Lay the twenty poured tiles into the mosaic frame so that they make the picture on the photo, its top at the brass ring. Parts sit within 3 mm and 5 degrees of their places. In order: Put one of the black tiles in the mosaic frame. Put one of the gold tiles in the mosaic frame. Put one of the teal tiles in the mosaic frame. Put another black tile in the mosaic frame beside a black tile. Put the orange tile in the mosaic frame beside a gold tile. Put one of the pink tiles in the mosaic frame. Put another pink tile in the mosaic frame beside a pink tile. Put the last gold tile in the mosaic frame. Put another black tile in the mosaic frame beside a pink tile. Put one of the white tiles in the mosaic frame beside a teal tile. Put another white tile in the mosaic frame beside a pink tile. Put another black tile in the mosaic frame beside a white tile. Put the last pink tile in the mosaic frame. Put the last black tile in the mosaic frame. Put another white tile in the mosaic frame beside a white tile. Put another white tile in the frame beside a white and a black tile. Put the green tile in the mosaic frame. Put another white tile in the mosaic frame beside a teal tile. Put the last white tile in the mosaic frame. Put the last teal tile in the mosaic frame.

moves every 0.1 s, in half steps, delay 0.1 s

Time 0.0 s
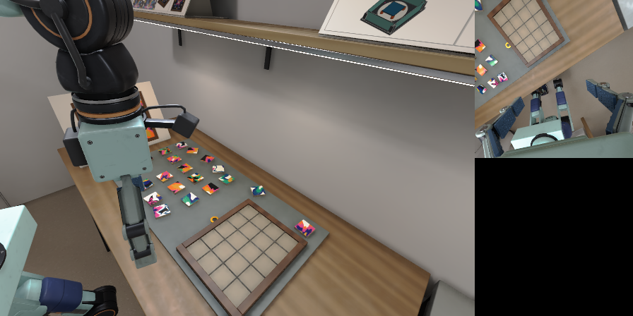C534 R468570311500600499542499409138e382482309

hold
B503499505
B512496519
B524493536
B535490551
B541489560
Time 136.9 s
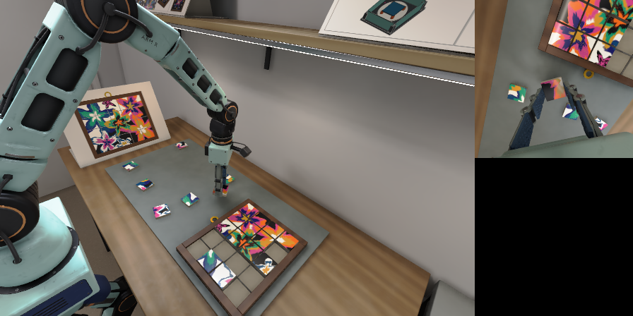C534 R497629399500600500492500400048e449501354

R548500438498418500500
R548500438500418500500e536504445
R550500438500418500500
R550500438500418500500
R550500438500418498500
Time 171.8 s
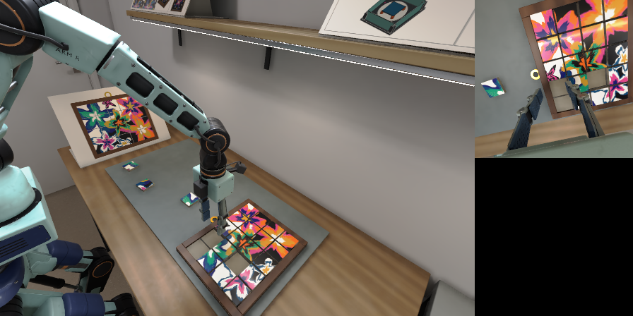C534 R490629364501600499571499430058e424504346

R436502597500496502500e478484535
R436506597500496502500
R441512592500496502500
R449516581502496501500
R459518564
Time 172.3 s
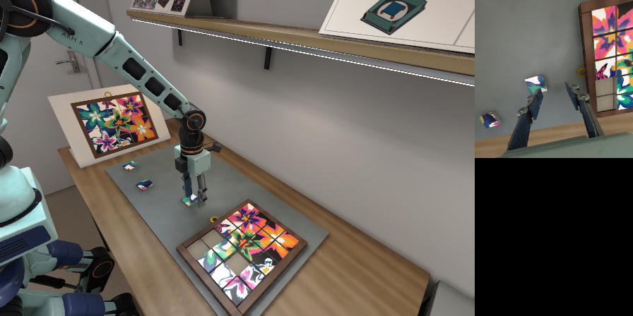C534 R475630388500600498574499432058e418500357

R475518538
R488518519500498500500
R496512507
R499506502
hold
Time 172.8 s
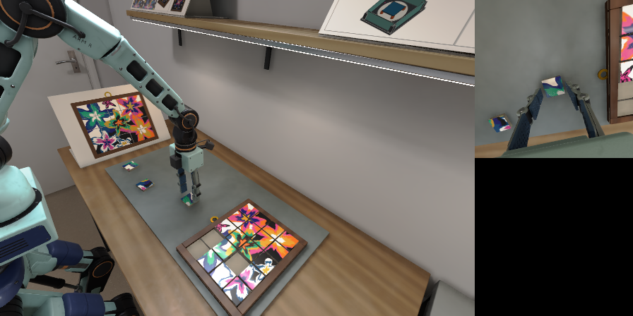C534 R468635398500600499575499434058e419501363

hold
R500502500
hold
hold
hold
R500510500
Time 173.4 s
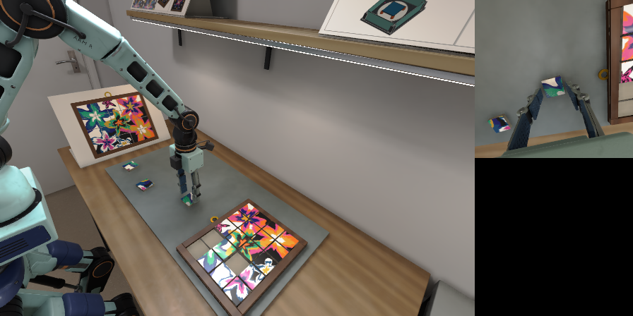C534 R468635398500600499575499434058e419501363

R500522500500502500500
R500522500
R500514500
hold
hold
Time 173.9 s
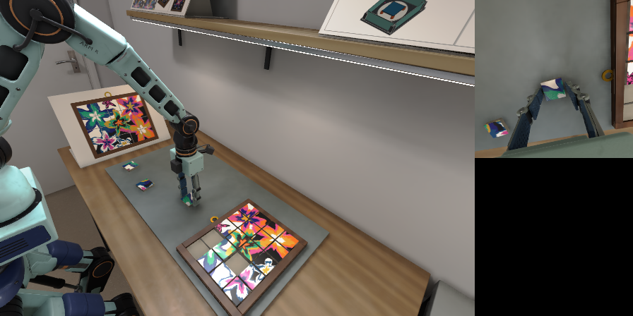C534 R468639398500600499574499433058e421503364

hold
R500500500500500500482
hold
hold
hold
hold
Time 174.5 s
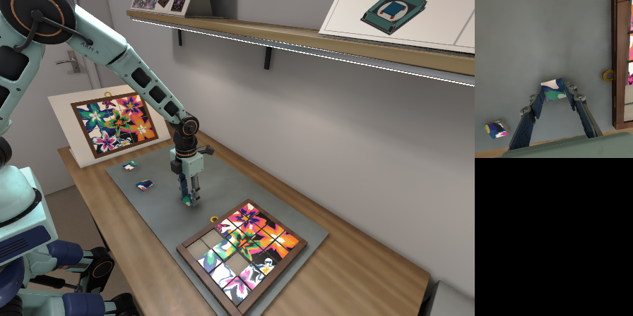C534 R468639398500600499574499433049e421503364

hold
R500500500500500500491
hold
hold
hold
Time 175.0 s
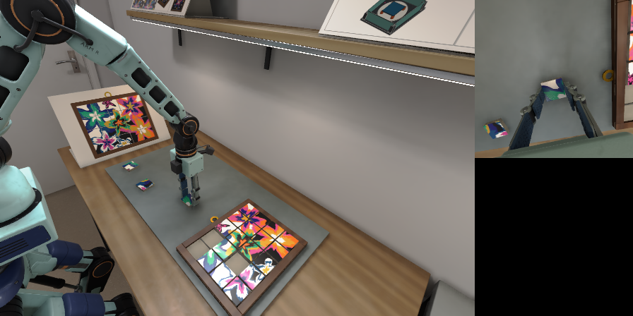C534 R468639398500600499574499433048e421503364

hold
R500486500
R500472500500498500500
R502464493500494500500
R506462482500484500500
R512466458500462500500
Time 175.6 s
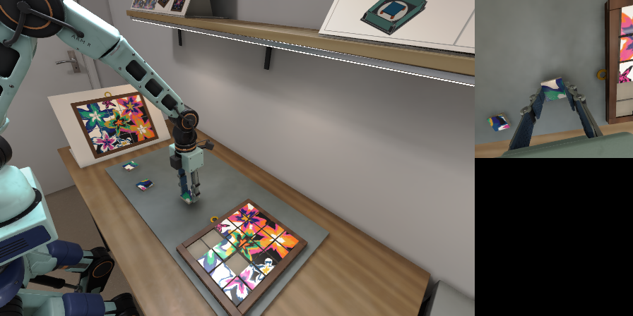C534 R469633397501600499577499436048e419501363

R519474431500442502500
R525486413500428502500
R528494406500420500500
R527500404500416500500
R527502404500416500500
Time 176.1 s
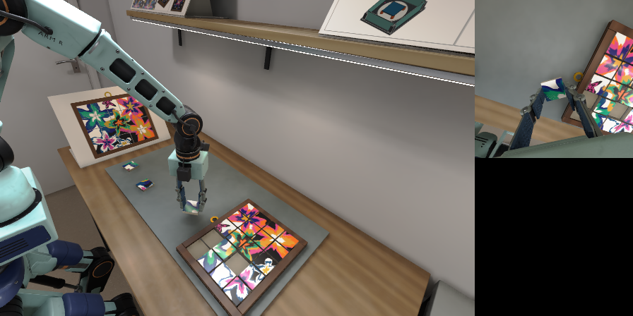C534 R475628376501600500600499492048e417499348

R527504404498418500500e507516424
R526506409498420500500e506518426
R523510422500430500500
R518512435500444500500
R512510460500464498500
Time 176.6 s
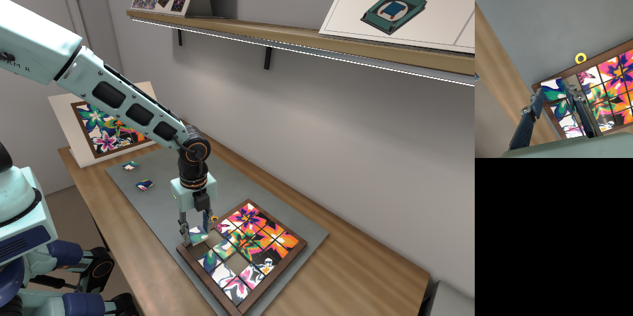C534 R481630352500600500580500560048e419503329

R506510482500482498500
R502508493
R500506498
R500504500
hold
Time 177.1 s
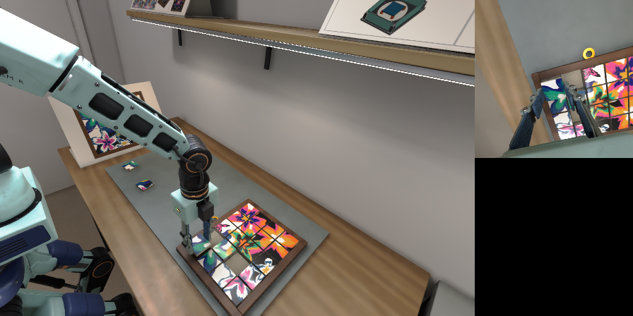C534 R483632348501600499572500569048e420505324

R500500500
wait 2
R498508499500498500500
R498514499
R498516499
R500514500
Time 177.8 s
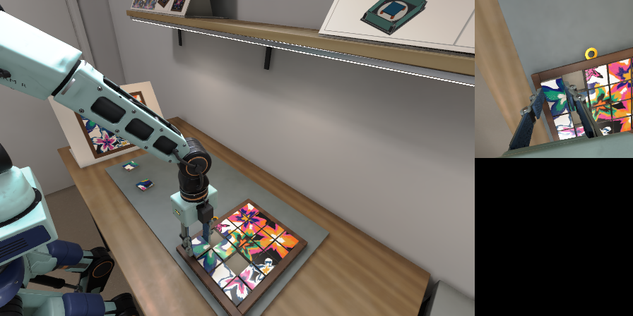C534 R482634347501600499571500570048e420506324

R500510500
R500506500
hold
hold
R502502500500500500514
R502502500500500500510
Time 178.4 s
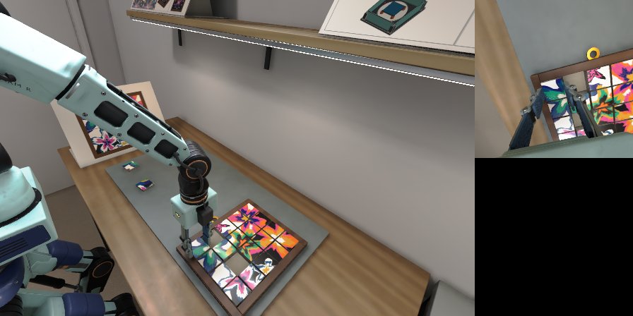C534 R482636348501600499571500570048e422507324

hold
hold
hold
hold
R500492500
R498484500
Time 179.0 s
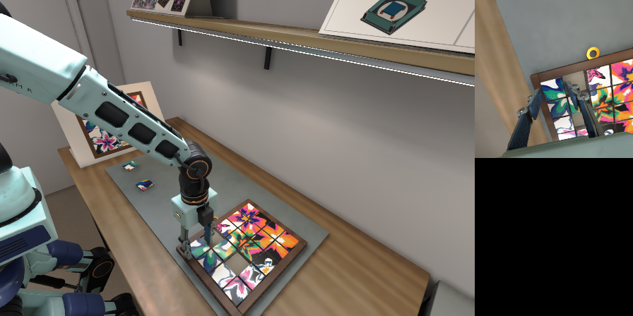C534 R482636347501600499571500570058e422507324

R492474508
R483470521500498500500
R462474545500496500500
R440480571500496500500
R424488590500496500500
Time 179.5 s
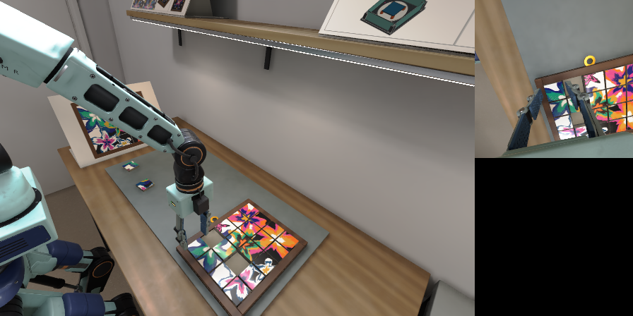C534 R478630352501600499570500571058e417502327

R415496596500494502500
R412500599500494502500
R412500601500494502500
R414500600500494502500
R414500600500494502500e485488547
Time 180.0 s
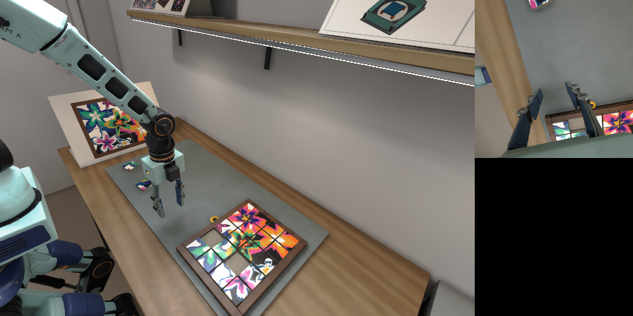C534 R455629379501600499567500574058e409494341

R414500599502494500500e489492546
R414500599502494501500e492496550
R414500600500494502500e494500555
R414502600500494502500
R414502600502494501500
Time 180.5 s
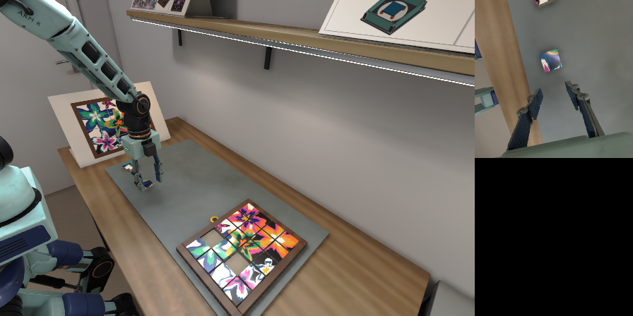C534 R431629407501600499562500578058e405492357

R414502600502494501500
R416506598500494502500
R417512596500494502500
R429516584502496501500
R443518568502496500500
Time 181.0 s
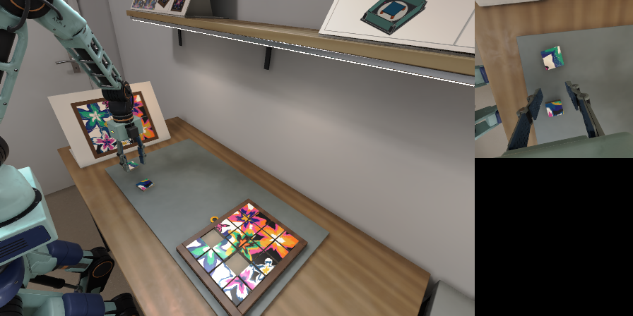C534 R408630434501600499558500581058e405495376

R463518542
R483516521
R493510506502500501500
R499506502
hold
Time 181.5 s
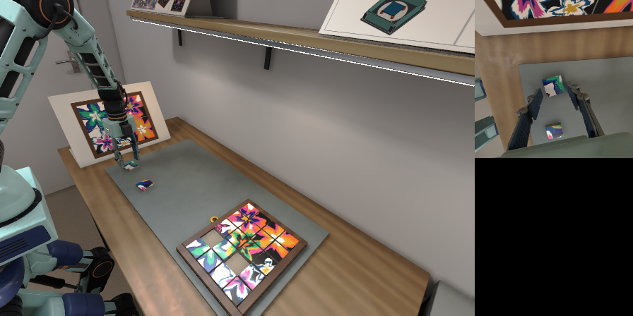C534 R399634444501600499557500582058e405500386

hold
hold
hold
hold
R500512500
R500522500
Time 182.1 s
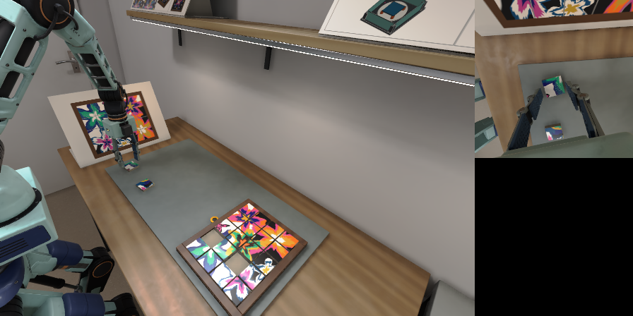C534 R399635445501600500557499582058e405500386

R500522500
R500512500
R500506498
hold
R500500500
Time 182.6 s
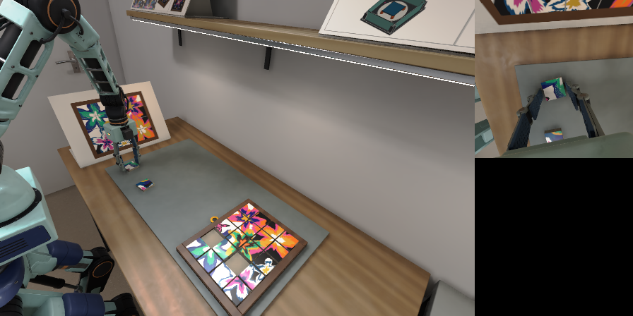C534 R399639444501600500556500583058e406502389

hold
R500500500500498500482
R500500500
hold
hold
hold
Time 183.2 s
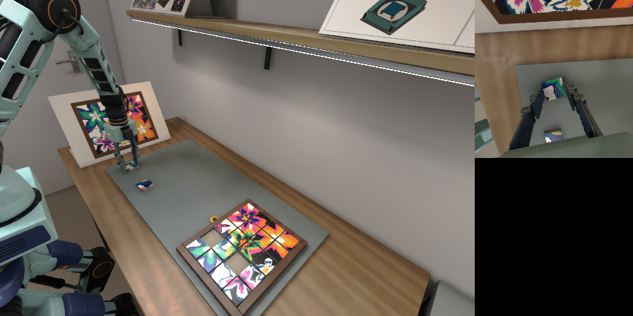C534 R399639444501600500556499583048e406502389

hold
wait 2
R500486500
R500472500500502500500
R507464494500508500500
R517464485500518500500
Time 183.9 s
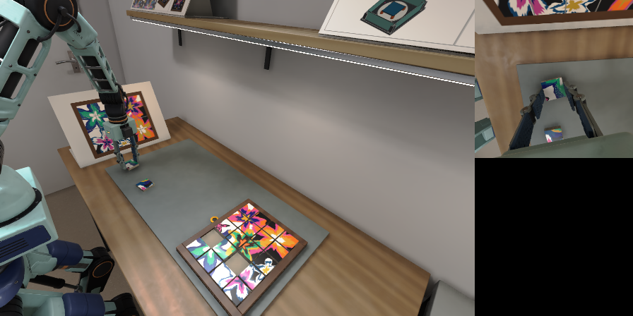C534 R399637444501600500556499583048e405500387

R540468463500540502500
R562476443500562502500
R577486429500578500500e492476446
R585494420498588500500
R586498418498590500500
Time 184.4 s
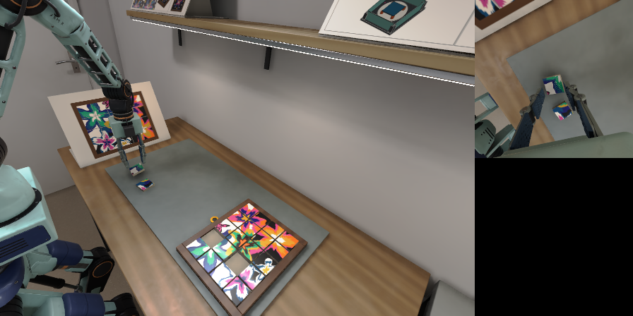C534 R411629433501600500587499550049e402493374

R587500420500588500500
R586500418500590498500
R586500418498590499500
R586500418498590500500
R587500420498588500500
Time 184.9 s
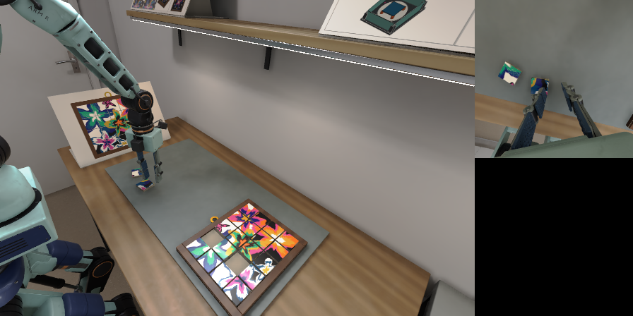C534 R435628410500600500594500466040e401491365

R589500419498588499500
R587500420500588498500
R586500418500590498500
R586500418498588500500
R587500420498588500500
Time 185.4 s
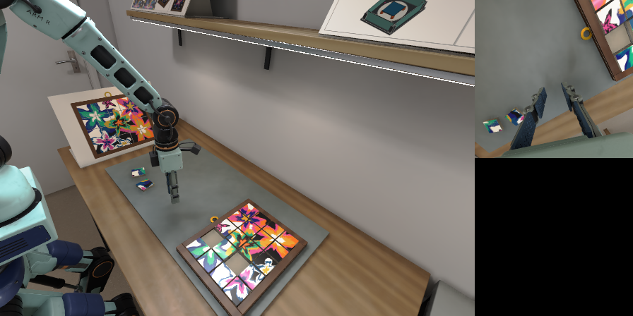C534 R457628390500600500544501410040e407493360

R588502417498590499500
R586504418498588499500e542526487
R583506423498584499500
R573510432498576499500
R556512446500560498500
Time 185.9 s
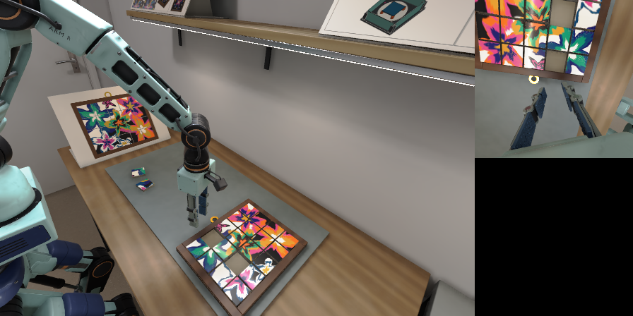C534 R480629367499600500462499408040e419500357

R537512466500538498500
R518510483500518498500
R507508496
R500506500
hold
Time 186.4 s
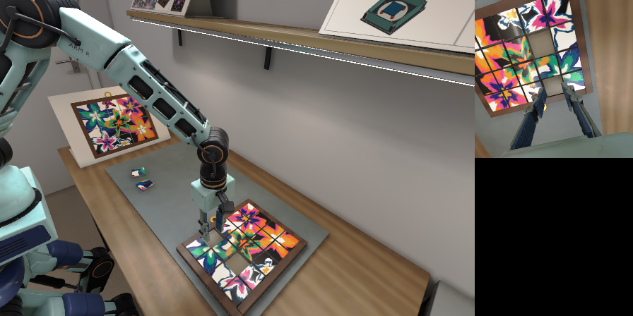C534 R492632357499600500428499431040e425505356

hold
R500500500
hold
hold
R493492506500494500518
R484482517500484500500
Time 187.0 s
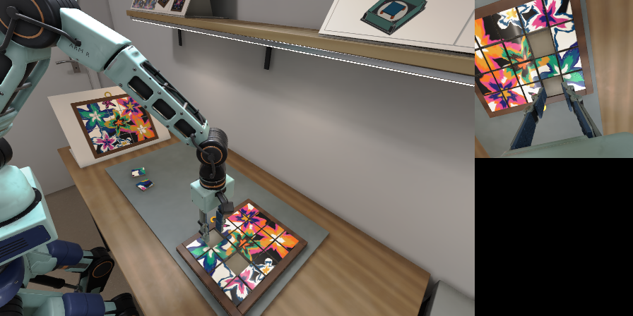C534 R491632357499600500429499430040e425505357

R462480539500462500500
R440486557500440500500
R423494571500426500500
R417496577500418500500
R416498582500416500500
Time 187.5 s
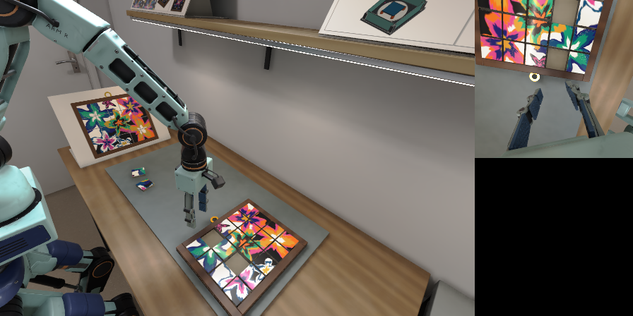C534 R477629371500600500471500404058e416498358

R416500582500416502500
R415500580500416502500
R415500580500416502500
R415500580500416502500
R415500580500416502500e480492509
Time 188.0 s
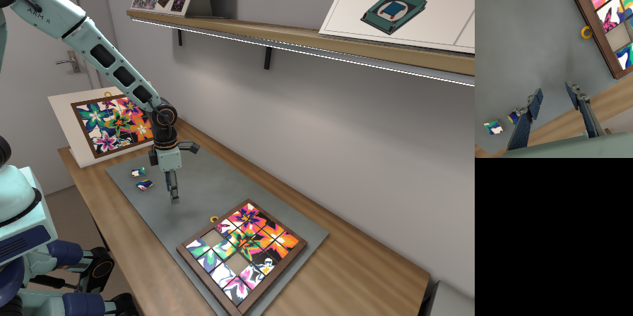C534 R456629391501600499542499409058e406492362

R415500580500418500500e485496512
R417500579500418500500
R416502582500416502500
R417504579500418502500
R417506579500418502500
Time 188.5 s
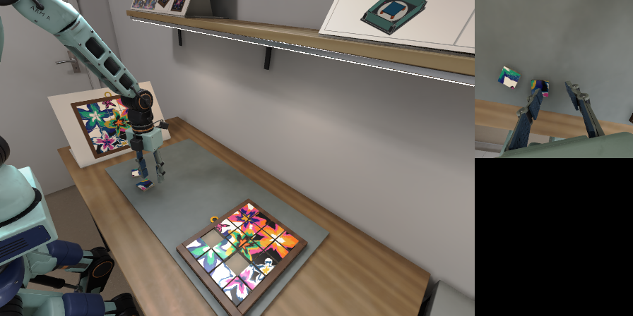C534 R433629413501600499595499468058e401491367

R417510577500418502500
R430516565500430502500
R444518554500446502500
R465518534502466501500
R484516517502482501500
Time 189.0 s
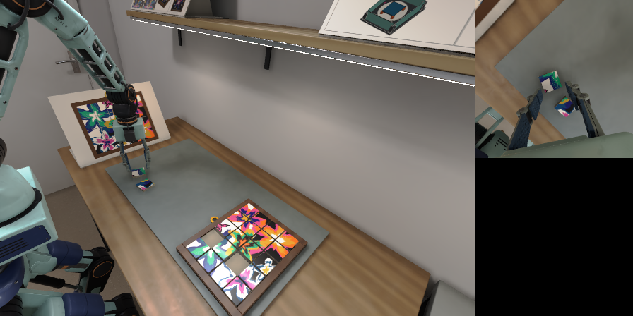C534 R412632433501600499592500539058e403495377

R495512505
R499508502
hold
hold
hold
hold
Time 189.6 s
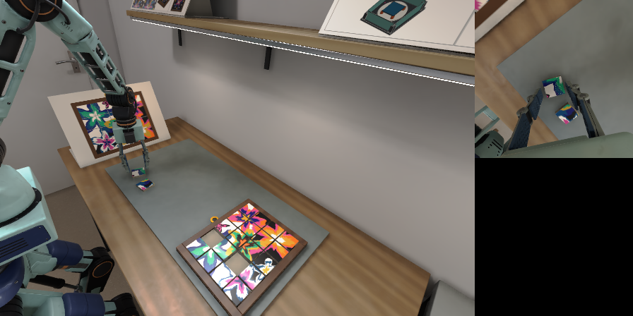C534 R410635434500600500590500543058e404496380

hold
R500512500
R500522498
R500522500
R500514500
hold
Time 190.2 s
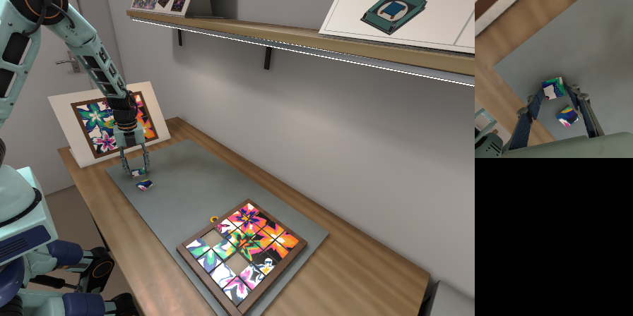C534 R410638434500600500590500543058e405498382

hold
R500500500500500498482
hold
hold
hold
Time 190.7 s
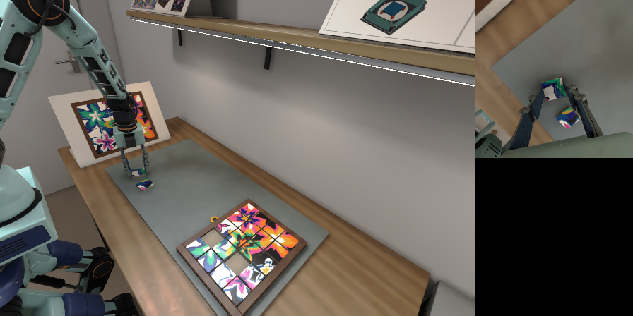C534 R410639434501600500590499543049e405498383

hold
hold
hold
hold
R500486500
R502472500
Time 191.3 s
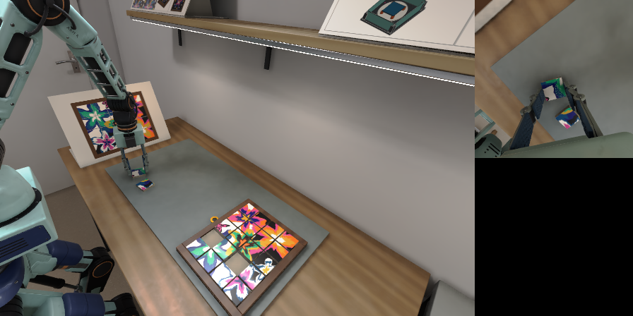C534 R410639434501600500590499543048e405498383

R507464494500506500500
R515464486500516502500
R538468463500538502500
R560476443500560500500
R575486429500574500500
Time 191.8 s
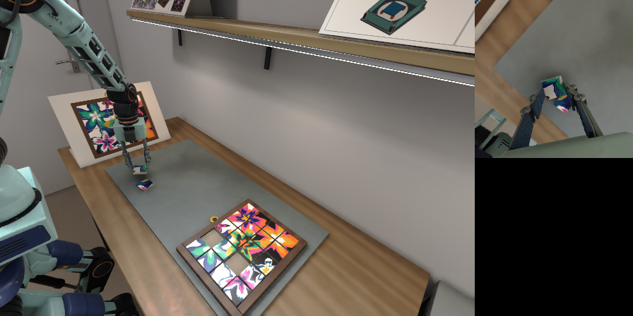C534 R415630430501600500596499529049e401493375

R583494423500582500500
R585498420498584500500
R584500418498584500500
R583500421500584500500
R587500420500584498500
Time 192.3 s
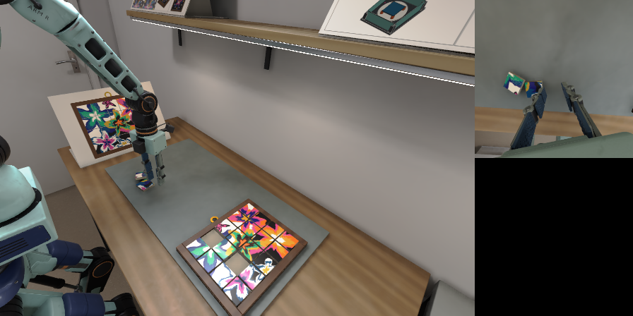C534 R439628407500600500586500448040e401491366

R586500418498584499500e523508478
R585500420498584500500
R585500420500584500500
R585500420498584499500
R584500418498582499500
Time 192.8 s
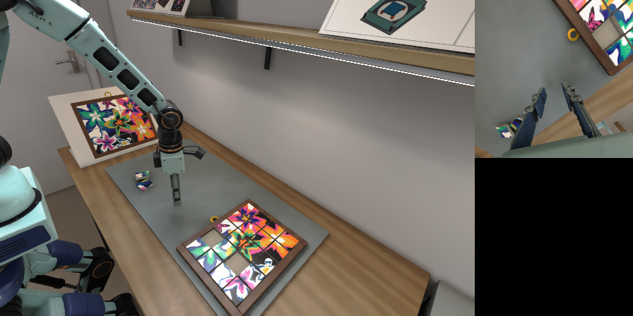C534 R460628387499600500529501404040e408493360

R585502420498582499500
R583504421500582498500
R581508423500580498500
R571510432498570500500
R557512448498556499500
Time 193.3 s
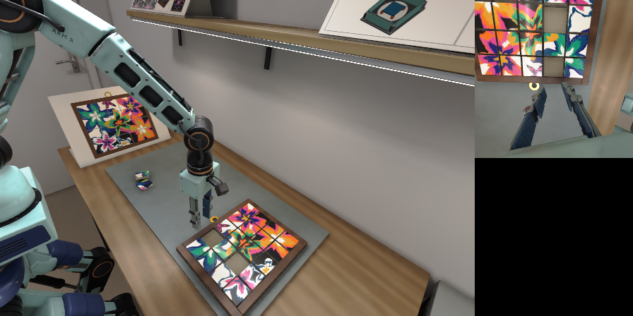C534 R483629365499600500453500412040e419500357

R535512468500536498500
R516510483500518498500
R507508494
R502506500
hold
